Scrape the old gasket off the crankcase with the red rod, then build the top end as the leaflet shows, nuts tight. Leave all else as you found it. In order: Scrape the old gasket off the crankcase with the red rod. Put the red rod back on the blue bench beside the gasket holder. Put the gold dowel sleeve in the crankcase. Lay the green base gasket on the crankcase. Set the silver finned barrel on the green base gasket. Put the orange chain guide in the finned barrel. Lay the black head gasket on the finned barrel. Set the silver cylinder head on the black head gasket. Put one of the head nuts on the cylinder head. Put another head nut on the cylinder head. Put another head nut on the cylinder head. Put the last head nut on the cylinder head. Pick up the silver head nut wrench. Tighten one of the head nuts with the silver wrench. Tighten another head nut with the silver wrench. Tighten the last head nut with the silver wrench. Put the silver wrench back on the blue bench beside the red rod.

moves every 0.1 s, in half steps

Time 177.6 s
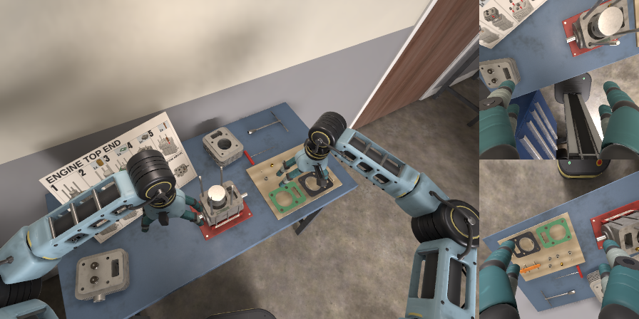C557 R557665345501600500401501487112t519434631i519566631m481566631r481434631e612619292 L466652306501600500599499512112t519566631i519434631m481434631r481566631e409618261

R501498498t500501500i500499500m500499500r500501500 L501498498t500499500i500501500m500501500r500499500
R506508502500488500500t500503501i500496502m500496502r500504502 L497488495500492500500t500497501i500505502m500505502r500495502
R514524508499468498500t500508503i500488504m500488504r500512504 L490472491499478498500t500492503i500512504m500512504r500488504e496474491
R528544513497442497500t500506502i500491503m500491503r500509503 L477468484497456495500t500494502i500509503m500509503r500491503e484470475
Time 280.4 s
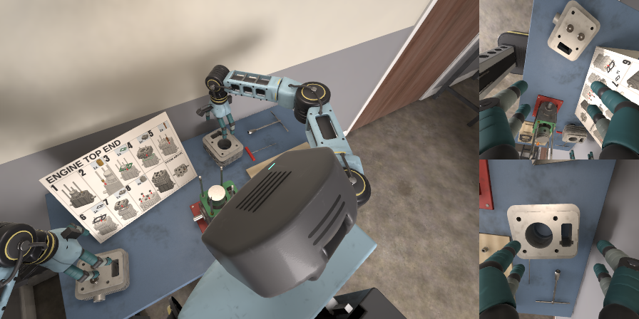C557 R491691415502600499440502580100t518442631i519557631m481558631r481442631e560624379 L420661286514598515427500568082t519549631i519451631m481451631r481549631e414621202

hold
hold
hold
hold
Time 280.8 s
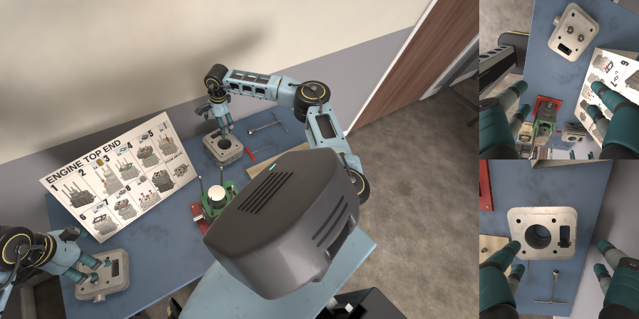C557 R490690415500600500439501579100t518442631i519557631m481558631r481442631e557623381 L420659285512598515426499567082t519549631i519451631m481451631r481549631e413621202

hold
hold
hold
hold
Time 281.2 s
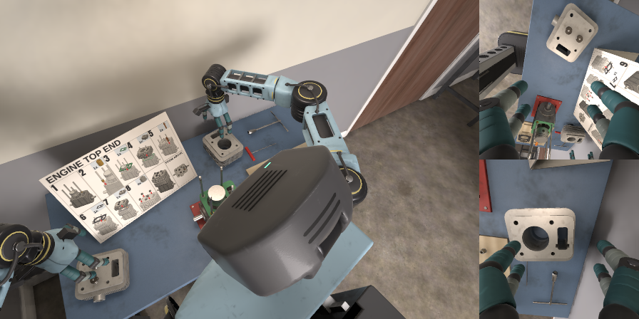C557 R489690415501600499439501579100t518442631i519557631m481558631r481442631e556623381 L418660285513598515426499567082t519549631i519451631m481451631r481549631e412621203

hold
hold
hold
hold
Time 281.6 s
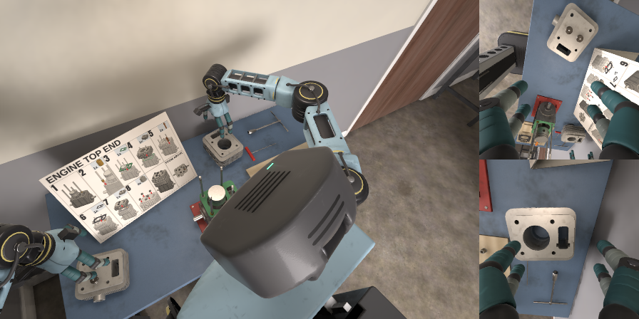C557 R489690415501600499439501579100t518442631i519557631m481558631r481442631e556623381 L419660285513598515426499567082t519549631i519451631m481451631r481549631e412621203

hold
R502522499t500504500i500497500m500497500r500504500
R501544498t500509501i500485502m500485502r500515502
R499564498t500504500i500495500m500495500r500505500
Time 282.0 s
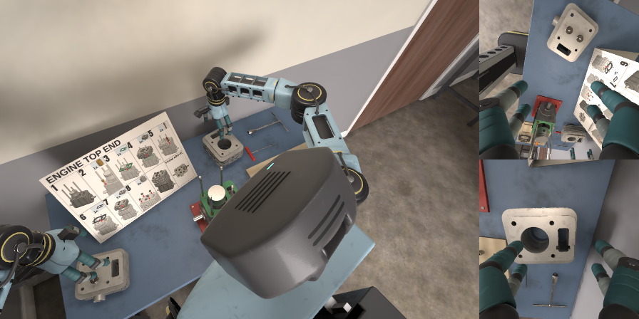C557 R489694415501600499439501579088t518447632i519551632m481552632r481448632e556625381 L419660285513598515426499567082t519549631i519451631m481451631r481549631e412621203

R499570498t500504500i500496500m500496500r500504500
R501566498i500498500m500498500r500503500
R501558498501500502500t500514501i500478500m500478500r500522500
R502548499t500502500i500500499m500499500r500501500
